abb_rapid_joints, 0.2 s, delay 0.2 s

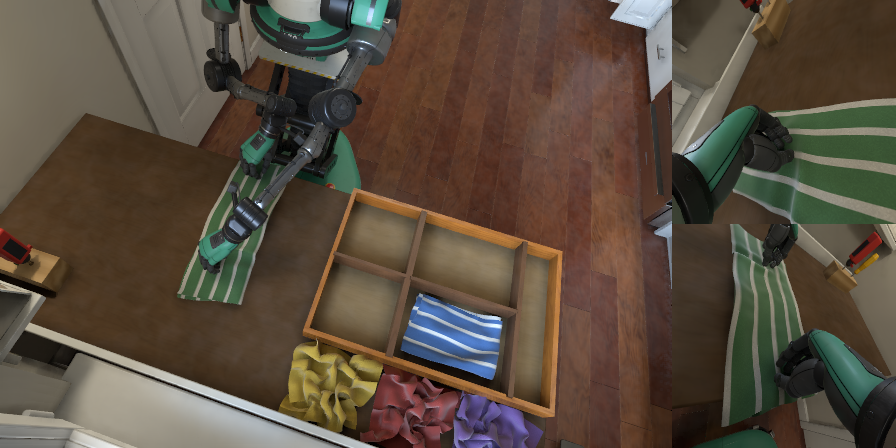R joints 26 6 -54 113 -22 -110 75, 412 -2 746, 0 1 -100, 87 -49 -1, 8, tips 14 36 124, 21 59 125, 4 58 125, -12 59 121, -28 61 109. L joints 78 -3 -53 22 70 -51 -40, 702 0 746, 0 1 -100, -63 78 0, 8, tips 15 -35 125, 22 -59 126, 4 -58 125, -12 -59 122, -28 -60 109. Torso joints 191. Base. Camera 1046 360 1764, -47 -8 -88, -30 95 7
T_ROB_R: MoveAbsJ [25.8,6.2,-54.4,112.7,-22.2,-110.2,74.5], vmax, fine, tool0;
T_ROB_R: g_MoveTo 7.8;
T_ROB_R: Set_thumb [14.4,35.7,123.7];
T_ROB_R: Set_index [21.1,58.8,125.2];
T_ROB_R: Set_middle [3.8,58.1,124.9];
T_ROB_R: Set_ring [-12.1,58.6,121.5];
T_ROB_R: Set_little [-28.0,61.1,109.4];
T_ROB_L: MoveAbsJ [78.4,-2.9,-53.3,22.0,70.4,-51.3,-40.4], vmax, fine, tool0;
T_ROB_L: g_MoveTo 8.1;
T_ROB_L: Set_thumb [14.6,-35.4,124.7];
T_ROB_L: Set_index [21.8,-59.0,125.6];
T_ROB_L: Set_middle [3.6,-58.1,125.4];
T_ROB_L: Set_ring [-12.4,-59.1,121.8];
T_ROB_L: Set_little [-28.0,-60.4,109.1];
Set_torso [191.1];
Set_base [0.0,0.0,0.0];

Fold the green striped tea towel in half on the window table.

T_ROB_R: MoveAbsJ [26.0,4.5,-55.3,111.3,-23.1,-111.1,75.1], vmax, fine, tool0;
T_ROB_R: g_MoveTo 0.4;
T_ROB_R: Set_thumb [15.2,42.4,121.8];
T_ROB_R: Set_index [21.2,55.1,124.1];
T_ROB_R: Set_middle [3.8,56.1,123.9];
T_ROB_R: Set_ring [-12.1,53.6,121.5];
T_ROB_R: Set_little [-28.0,56.1,109.4];
T_ROB_L: MoveAbsJ [76.2,1.0,-54.1,28.9,69.1,-52.8,-37.2], vmax, fine, tool0;
T_ROB_L: g_MoveTo 8.0;
T_ROB_L: Set_thumb [14.8,-35.4,124.7];
T_ROB_L: Set_index [20.7,-58.7,125.0];
T_ROB_L: Set_middle [4.1,-58.6,125.6];
T_ROB_L: Set_ring [-12.4,-59.2,121.8];
T_ROB_L: Set_little [-27.9,-60.5,109.0];
Set_base [0.2,0.1,0.0];
